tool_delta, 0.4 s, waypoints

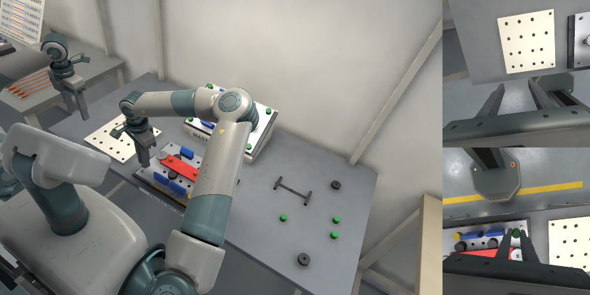R -217 769 666, 0 100 -1, -69 1 72, 22. L -486 682 818, 0 100 0, 86 0 -52, 66. Base. Camera 867, 7 71 71, 100 -9 0

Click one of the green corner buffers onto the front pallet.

R503516528499500500478 L500500500 B500500500
